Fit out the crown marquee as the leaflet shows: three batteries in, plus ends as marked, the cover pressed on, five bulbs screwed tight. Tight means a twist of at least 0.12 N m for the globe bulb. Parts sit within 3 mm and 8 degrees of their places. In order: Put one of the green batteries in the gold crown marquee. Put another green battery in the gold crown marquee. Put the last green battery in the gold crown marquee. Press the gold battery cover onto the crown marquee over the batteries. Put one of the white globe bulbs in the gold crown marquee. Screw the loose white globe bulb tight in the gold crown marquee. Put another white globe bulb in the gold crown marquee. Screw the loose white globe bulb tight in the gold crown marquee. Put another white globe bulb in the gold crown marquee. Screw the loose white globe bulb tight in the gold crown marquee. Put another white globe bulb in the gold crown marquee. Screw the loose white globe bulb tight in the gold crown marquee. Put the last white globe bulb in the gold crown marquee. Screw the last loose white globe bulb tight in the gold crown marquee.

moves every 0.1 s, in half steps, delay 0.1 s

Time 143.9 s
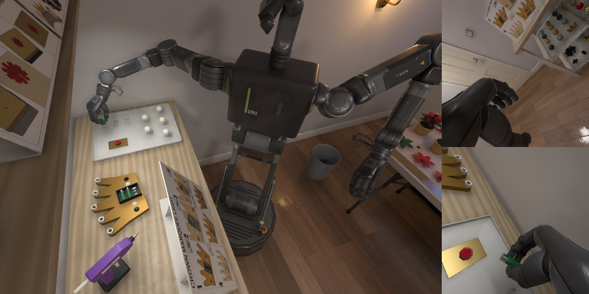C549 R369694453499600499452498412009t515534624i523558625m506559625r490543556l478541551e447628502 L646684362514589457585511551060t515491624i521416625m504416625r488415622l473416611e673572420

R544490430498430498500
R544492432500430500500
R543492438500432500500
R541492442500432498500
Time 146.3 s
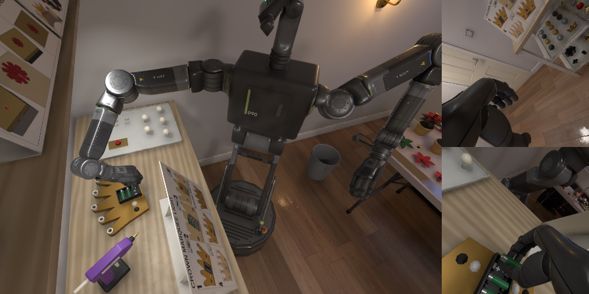C549 R420706375501600501588499548009t515534624i523558625m506559625r490543556l478541551e421620420 L646685361514589457585511551060t515491624i521416625m504416625r488415622l473416611e673572420

Re500506498
R500500500
hold
hold
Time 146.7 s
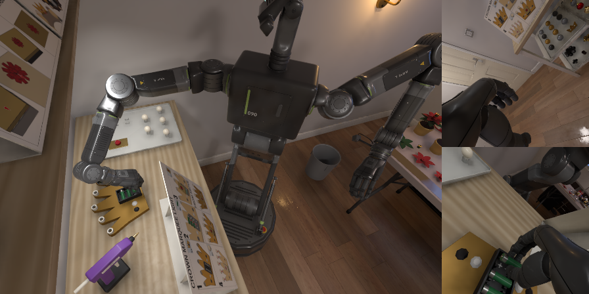C549 R420708375501600500588499548009t515534624i523558625m506559626r490543556l478541551e421621420 L646684362514589457585511551060t515491624i521416625m504416625r488415622l473416611e672572420

hold
hold
R498502498
hold
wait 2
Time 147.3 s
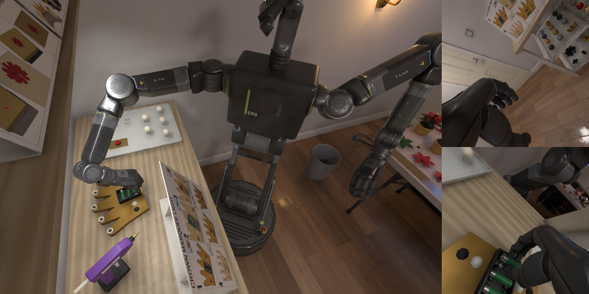C549 R419708375501600500588499548009t515534624i523558625m506559626r490543556l478541551e421621419 L646684362514589457585511551060t515491624i521416625m504416625r488415622l473416611e672572420

R500500498
R498504498
R498506496
R498506496
R499504496
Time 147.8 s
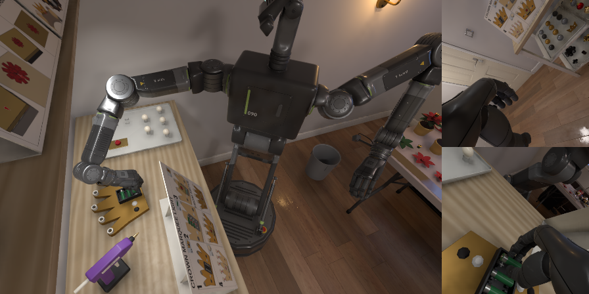C549 R419710375501600500588499548009t515534624i523558625m506559626r490543556l478541551e421622419 L646684362514589457585511551060t515491624i521416625m504416625r488415622l473416611e672572420

R500506498
R500506498
R499506496
R499506496
